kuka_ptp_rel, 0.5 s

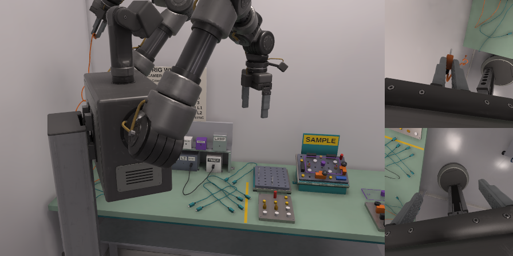R joints 153 -4 -135 101 -28 53 -161, 457 -28 558, 0 0 -100, 0 -100 0, 110. L joints 136 -1 38 114 52 56 -34, 50 561 760, -41 34 -84, 68 -49 -54, 12. Torso joints 920. Base. Camera -119 -993 883, 33 88 -33, 94 -35 0

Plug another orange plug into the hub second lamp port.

R: PTP_REL {A1 -0.07, A2 -0.05, A3 -0.04, A4 -0.10, A5 0.00, A6 0.02, A7 -0.04}
L: PTP_REL {A1 -1.71, A2 -8.49, A3 16.81, A4 -1.11, A5 7.18, A6 7.15, A7 30.30}
L: GRIP(0.0)
